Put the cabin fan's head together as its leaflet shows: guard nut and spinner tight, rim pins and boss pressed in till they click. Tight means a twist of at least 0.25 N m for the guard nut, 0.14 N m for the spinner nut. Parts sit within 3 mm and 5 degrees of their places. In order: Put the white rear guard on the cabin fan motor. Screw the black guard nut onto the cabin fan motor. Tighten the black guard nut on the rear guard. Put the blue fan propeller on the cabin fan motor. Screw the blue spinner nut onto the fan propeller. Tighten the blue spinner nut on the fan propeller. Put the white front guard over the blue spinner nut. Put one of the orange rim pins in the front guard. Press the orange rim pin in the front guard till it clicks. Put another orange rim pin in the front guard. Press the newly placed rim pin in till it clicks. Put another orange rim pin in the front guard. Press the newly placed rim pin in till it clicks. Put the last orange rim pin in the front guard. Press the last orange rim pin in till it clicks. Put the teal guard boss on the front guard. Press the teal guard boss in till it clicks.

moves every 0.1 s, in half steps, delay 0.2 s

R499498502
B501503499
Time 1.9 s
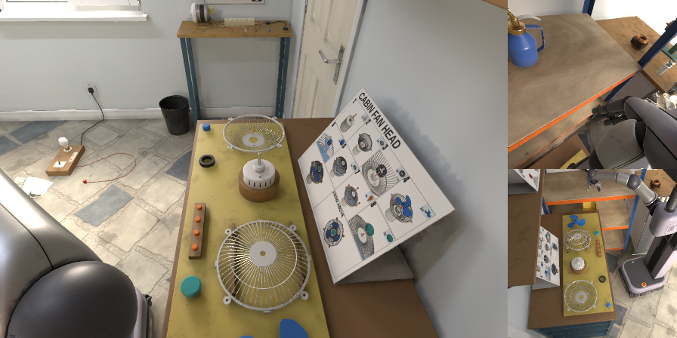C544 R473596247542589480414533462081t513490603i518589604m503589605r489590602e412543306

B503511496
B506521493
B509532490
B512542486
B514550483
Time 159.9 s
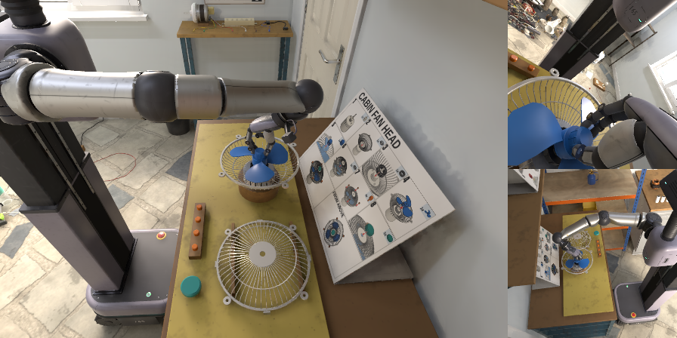C544 R508619392500600500410500544019t512523604i520555605m504555605r492534550e462563361

R497514501498538499500t503528489i497485495
R497520501500538500500t505531486i497484494m499485493r500501499
R501522503500528500500t507533485r500501499
Rt509533485
Rt508533486r500501499
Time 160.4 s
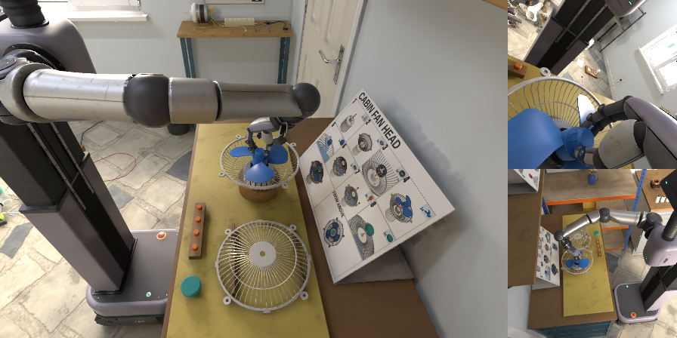C544 R507619391500600500420500560019t508523604i520553605m505555604r492535548e461562355

hold
hold
R503510502499498502500t505518495i498493498m499492498
R503516502499496502500t501500500i500500501m500499500
R502514504t500498500i500502500m500501500
R501508503t500497500i500502500m500502500
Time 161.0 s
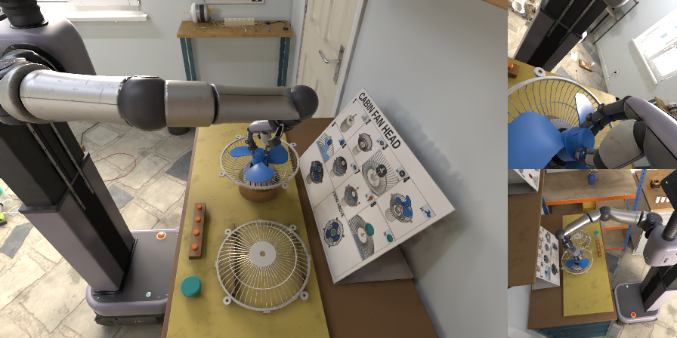C544 R507620391501600501424500565019t507523604i521553604m505555604r492536547e460562354

R502488501498502499500t500497500i500503499m500504500
R497474501500504500500t502492500i500507500m500509501r500499502
R497476501t504492500i499510500m500511501r500498505
R496486502500502500500t504494500m500507501r500498506
Rt503498500i499504500m500501500r500499505
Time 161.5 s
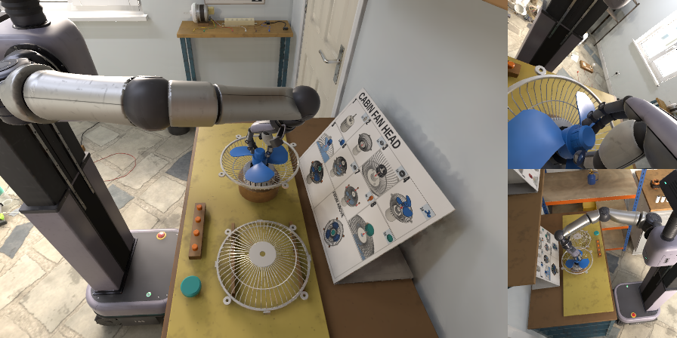C544 R508620392500600500423500564029t507518604i521558605m505560604r492536547e460562354

Rt502500500r500500504
hold
hold
Rr500500501
R499500502
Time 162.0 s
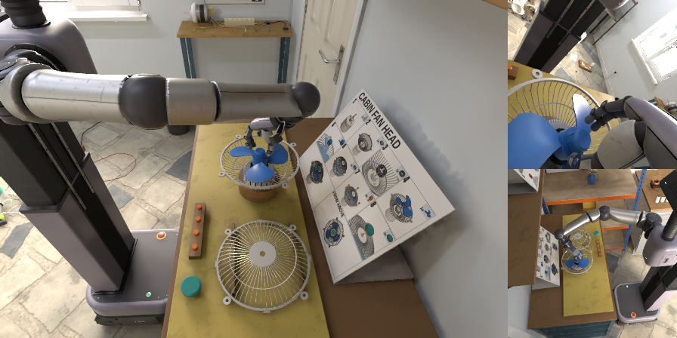C544 R508618392500600500424500565040t512513604i520566605m505566605r492534555e460561353

hold
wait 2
R496502502
R496506502
hold
R499502502
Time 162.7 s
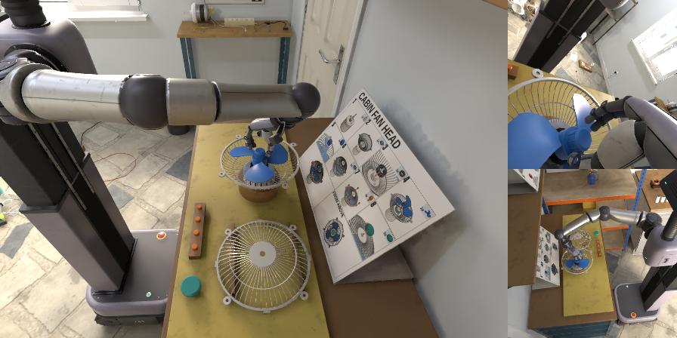C544 R508618392500600500424500565040t512513604i520566605m505565605r492534555e460561353

hold
hold
hold
Rt501505500i500495500m500496500
hold
Rm500496500
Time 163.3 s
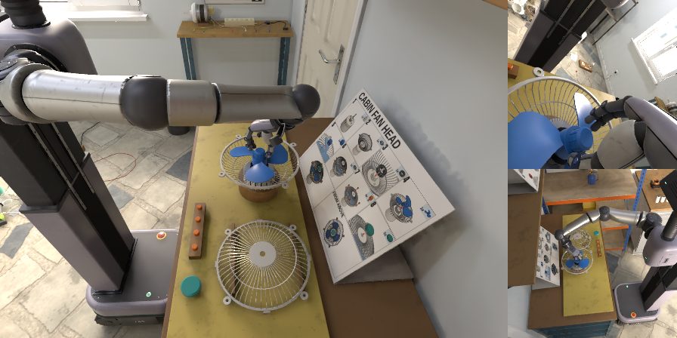C544 R508619391500600500424500565040t512513604i520566605m505565605r492534555e460561353

Rt500504500i500496500m500496500
Ri500496500m500496500
Rt500503500i500496500m500496500
Rt500503500i500496500m500496500
Rt500503500i500496500m500496500
Rt500503500i500501500m500501500
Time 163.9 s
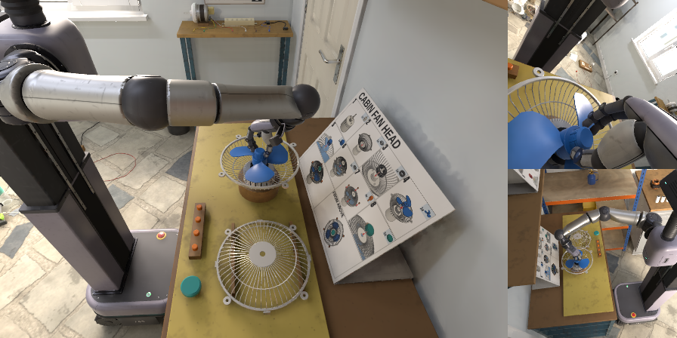C544 R508619392500600500424500565024t513520604i520557605m505557605r492534555e460561353

Rt500506499i499497499m500498499
Rt502518495i499491498m500492497r500500498
Rt503528489i498484495m499485494
Rt503530487i498484494m499484493r500500497
Rt502527489i498484495m499485494
Rt501521493i498488497m500488496r500500498
Rr500500498
Rr500500498
Rr500500498
R498502503500504500500
R498508503500514500500r500500498
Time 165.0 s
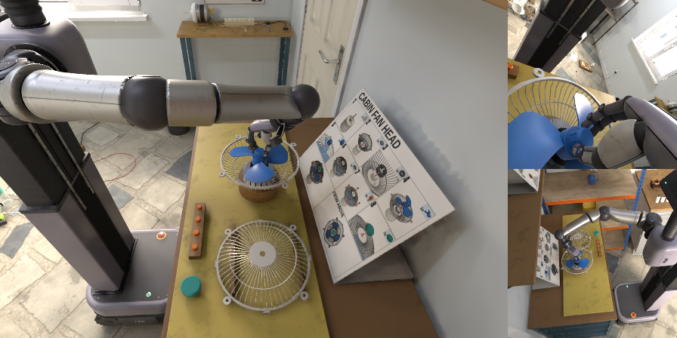C544 R508619391500600500424500565020t513523604i520555605m505556605r492534551e460561353

R499514502500522500500t502523491i498488496m500488495r500501498
R499518502500526500500t502527489i498486495m500486494
R499522502498522499500t504530487i498485494m500485493
R501522503t505531486m499484493r500501499
Rm499485494
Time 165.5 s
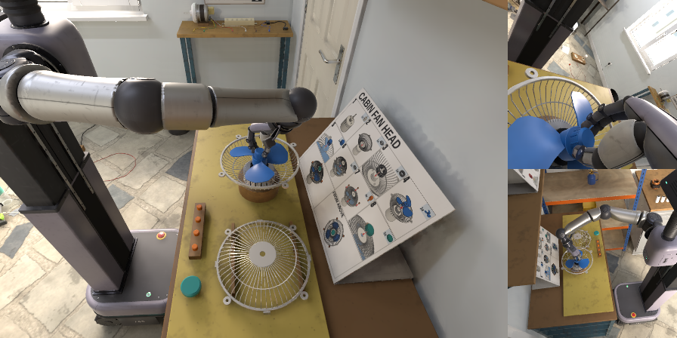C544 R507620391500600501432500574020t511522604i520554605m505555605r492535548e459561350

R502520501499502502500
hold
hold
R502520501499508502500
R502520501499522502500
R502520501499534502500
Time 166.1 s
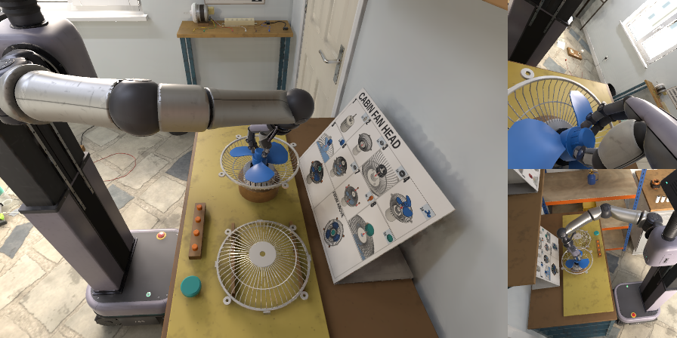C544 R507620391501600501436500576019t510522604i521553604m506555604r492536547e459561348

R502520501499542502500
R503520502499536502500
R501518503499522502500
R501518503499510502500
hold
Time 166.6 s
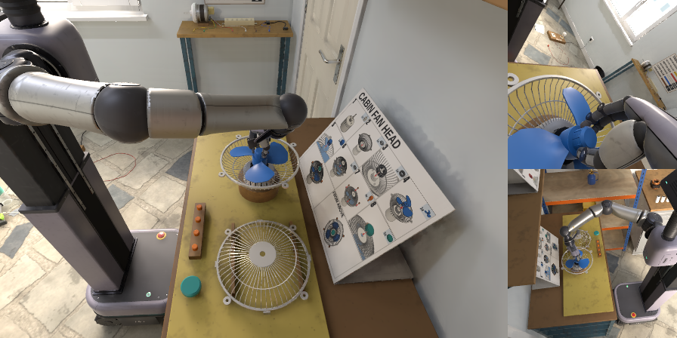C544 R507621391501600501455500590018t507524603i521553604m506556605r492536547e456559342

hold
R501518503499502502500
R501518503499512502500
R501520503499522502500
R501520503499522502500
hold
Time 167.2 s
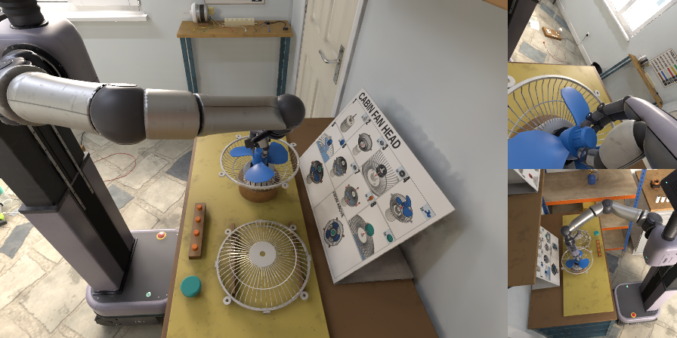C544 R507621391501600500459500591017t506524603i521553604m506556605r492536547e455559341

R503520502
hold
Rt511529488r500501499
hold
hold
R503510502499498502500t506515496i498494498m499492497
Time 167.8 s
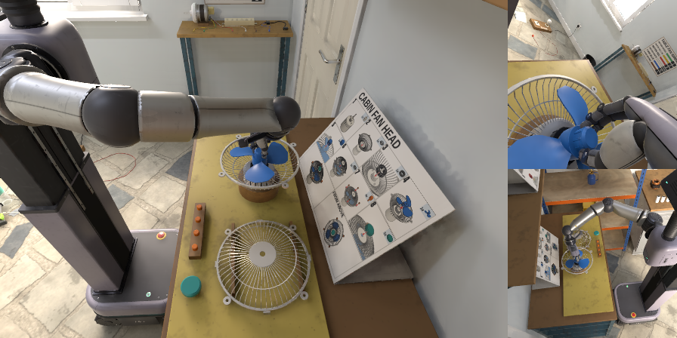C544 R507621391501600501468500595017t504525602i521552604m506556605r492536547e454558339

R502514501499496502500t501500500i500500501m500499500r500499501
R503512502t500498500i500502500m500501500
R502504501499500502500t500498500i500503500m500503500
R500486500497504501500t500497500i500504500m500505501
R500474500t503492501i500509501m500509501r500499502
R499474502t506491502i500511501m500509501r500499504
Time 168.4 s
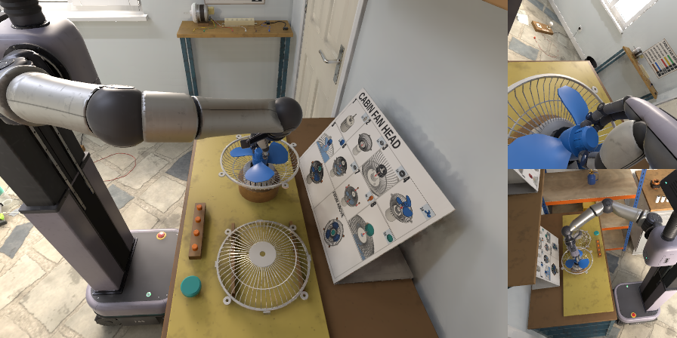C544 R507622392500600501466499594021t503522602i521554604m506556604r492536547e455559339

Rt507493501i499511500m500505500r500499505
Rt506497501i499505500r500499505
Ri499500500r500499504
R499498502
Rt501500500r500500502
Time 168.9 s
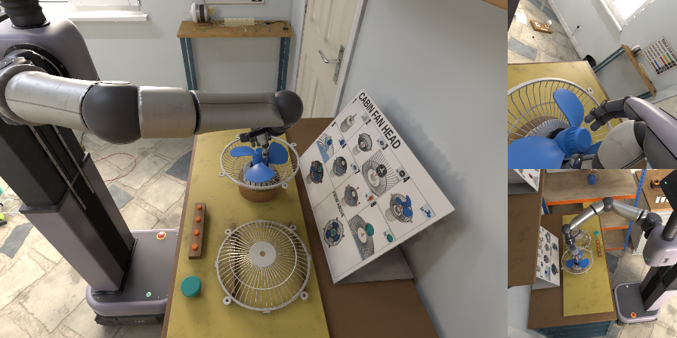C544 R508618391500600500468500595041t510513604i521567605m506566605r492534552e454557339

R498502503t501500500
R498504503
R498506503
hold
hold
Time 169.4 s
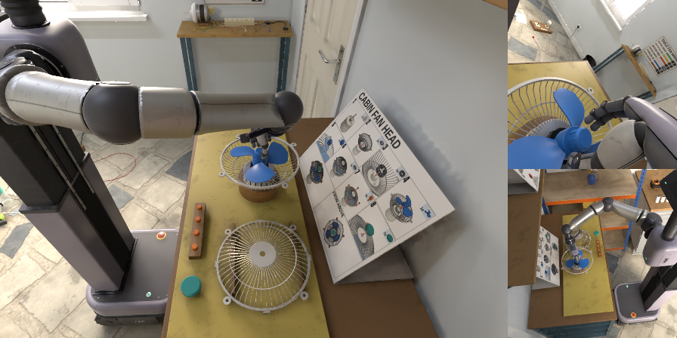C544 R508619391500600500468500595040t512513604i520565605m506566605r492534555e454557339

hold
Rt500504500i500496500m499496500
Rt500505500i500495500m499495500
hold
Rt500504500i500496500m500495500
Rt500503500i500496500m500495500
Rt500503500i500496500m500495500
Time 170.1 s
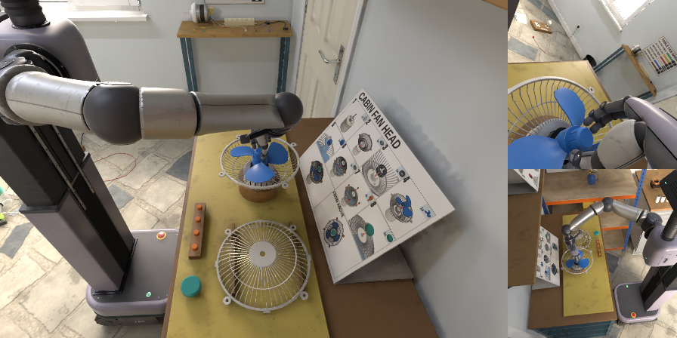C544 R508619391500600500468500595031t512517604i520561605m505561605r492534556e454557339

Rt500503500i500496500m500495500
Rt500504500i500496500m500501500
Rt500501500i499500500m500501500
Rt501511498i499495499m500494498r500500499
Rt502522492i498489496m500487495r500500497
Rt502522492i498488496
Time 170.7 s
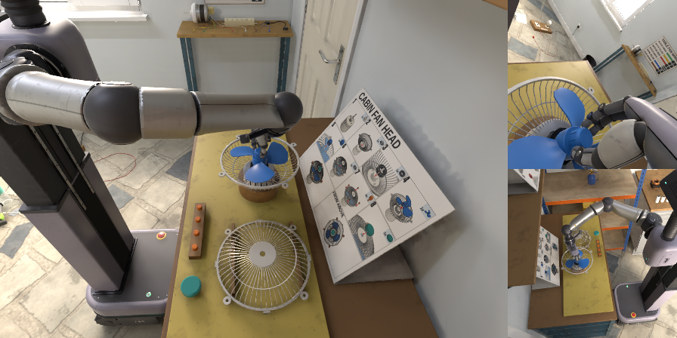C544 R508619391500600500468500595024t512521604i520557605m505558605r492534555e454557339

Rt502522492i498487496m500487495
Rr500500498
Rr500500498
Rr500500498
hold
Rr500500498
R499498502500502500500
R499504502500514500500
R499510502500526500500t501522492r500501498
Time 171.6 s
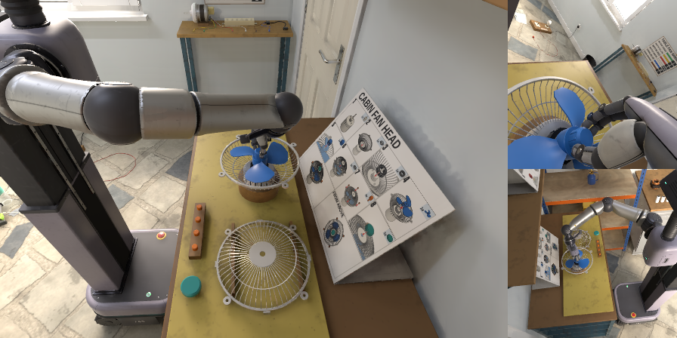C544 R508619392500600500468500595021t513523604i520556605m506556605r492534550e454557339

R497514501500526500500
R500518500t502525491i498487496m499486495
R500518500t504528489i498486496m498484494r500501499
R502518501t506531487i498485495m498483493
Ri498486495r500501499
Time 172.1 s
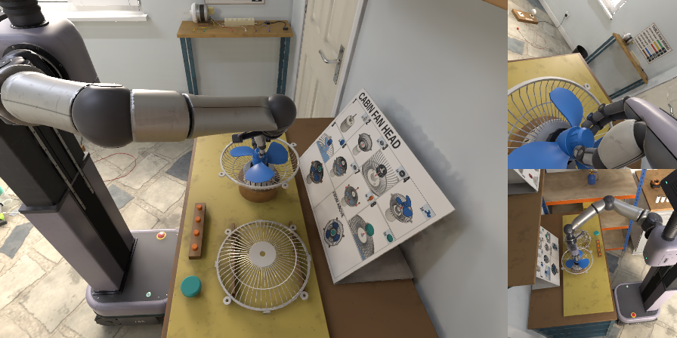C544 R507620392500600500481500598020t511523604i520554605m506556605r492535548e452557336

hold
hold
R502518501499506502500
R500518500500520500500
R500520500498532499500
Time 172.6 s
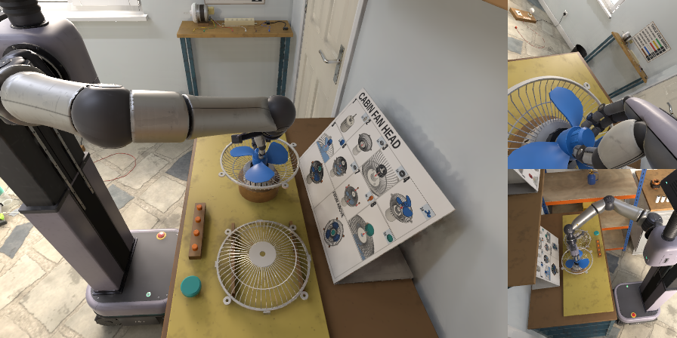C544 R507620392500600501481499598019t512523604i520554605m504555605r492536547e452557336

R500518500499538502500
R502516501499534502500
R503518499
hold
Rt509531487
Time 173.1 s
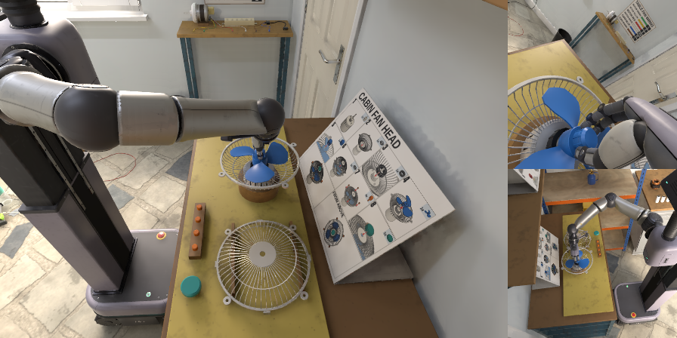C544 R507621392500600501504499600018t508524603i521552604m503555605r492536547e449555332

R504518501
hold
Rt511531487
hold
R503506502499500502500t506516495i498494498m501492497
R504514501497498501500t499500500i500499500m500499500
Rt499499500i500501500m500501500
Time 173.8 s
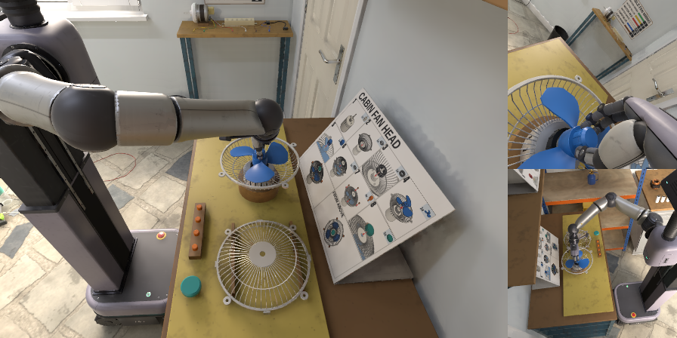C544 R507621392500600501505499600018t509524604i521552604m503555605r492536547e449555332

R503508499t499498500i500503500m499503500
R500492500499502502500t500497500i500503500m500504500
R500478500t501492500i500508501m500509501r500499502
R501472503500504500500t503492500i500511500m501510500r500499504
Ri499510500m501506500r500500505
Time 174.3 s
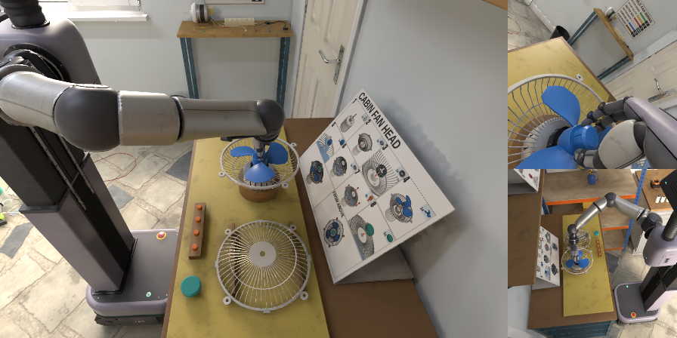C544 R507621391500600500504500600025t508520604i521557605m503559605r492536547e449555332

Rt503497500i499504500m501502500r500499505
R497498501m501500500r500499504
Rr500499504
hold
R499500502
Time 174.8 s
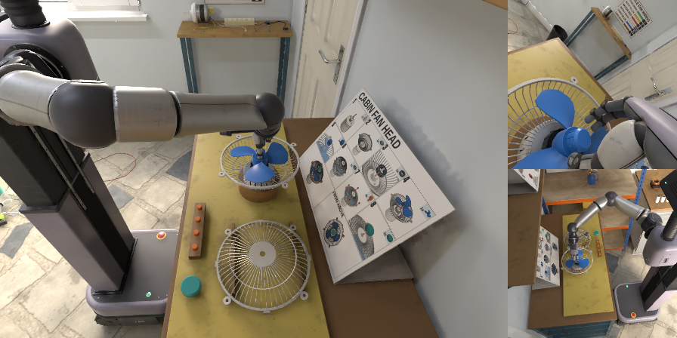C544 R508618391500600500506500600041t512513604i520566605m505566605r492534553e449553331

R498504503
R498506503
hold
hold
hold
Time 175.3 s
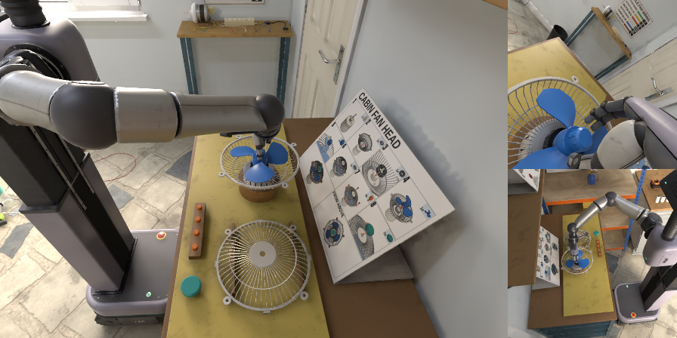C544 R508619391500600500506500600041t512512604i520566605m505566605r492534555e449553331

hold
Rt501505500i500495500m500495500
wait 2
Rt500504500i500496500m500495500
Ri500496500m500495500
Ri500496500
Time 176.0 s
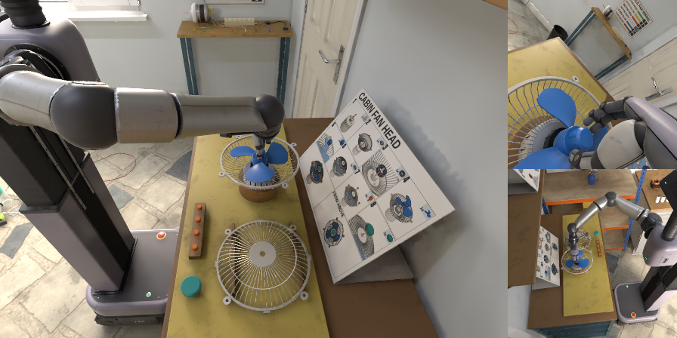C544 R508619392500600500506500600032t513517604i520561605m505561605r492534555e449553331

Rt500503500i500496500m500495500
Ri500496500m501500500
Rt500503501i499498500m500501500
Rt500499501i499500500m500499500
Rt501511497i499494498m500492497r500500499
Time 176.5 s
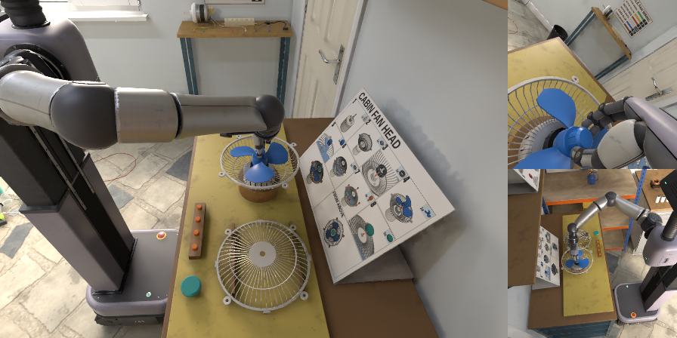C544 R508619392500600500506500600024t513520604i520556605m505558605r492534555e449553331

Rt502521493i498489497m500487496r500500497
Rt502519494m500489496
Rt502520493i498489497m499488496
Rt502521493i499488496m499488495r500500498
Rr500500498
Rt503524491i498487496m500487494r500500498
Rt503525490m500486494r500500498
R499502502500504500500t503528489i497484495m500484494r500500498
R499506502500514500500t503528488m499483493r500500498
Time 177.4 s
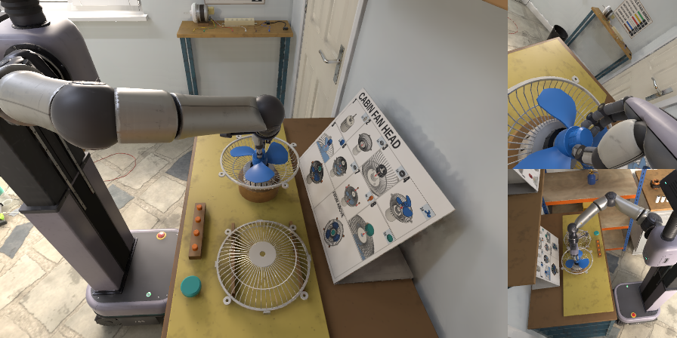C544 R508619392500600500506500600020t512523604i521555605m505555605r492534551e449553331

R499512502498522499500t504529488i498483494r500501498
R498518499498526499500t505531486i497483494m499482492
R500524500499522502500
R500524500499514502500r500501499
hold
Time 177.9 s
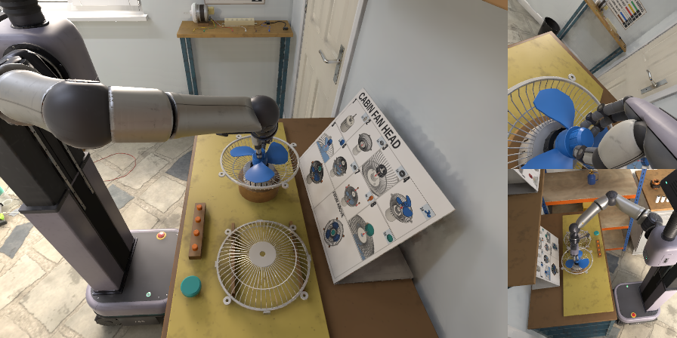C544 R507619392501600500516499599019t510523604i521553605m505555605r492535548e448552330

hold
R501522498
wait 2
R503510499499498502500t504517495i499492497m499491497
R501518498499496502500t501500500i500499500m500499500
R501516498t500499500i500502500m500501500
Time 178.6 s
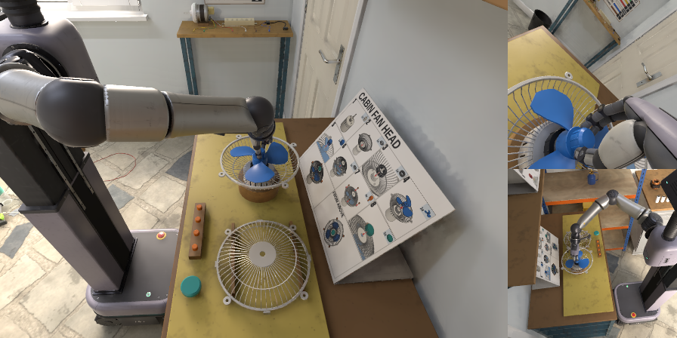C544 R507620392501600501522499598019t509522604i520553605m506555605r492536547e447552330

R501508498499500502500t500498500i499503500m500503500
R498488499499502502500t500496500i499503500m500504500
R497478501499504502500t501493500i500508500m500508500r500499502
R499478502t502493500i500511500m500509500r500499504
Rt503495501i500510500m500506500r500498505
